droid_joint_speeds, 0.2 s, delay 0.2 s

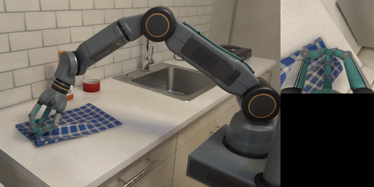R joints -31 52 74 29 44 -27, 613 443 952, 12 53 -84, 93 23 27, 1, tips 0 -11 145, 5 3 143, -5 5 143. Torso joints 536. Camera -139 882 1412, 56 -74 -36, -78 -62 5

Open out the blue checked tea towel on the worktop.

[-0.01, 0.01, -0.05, -0.04, 0.02, 0.05, 0.94, 0.000, -0.047, 0.012, 0.055, 0.030, 0.021, -0.051, 0.030, 0.021, 0.000]
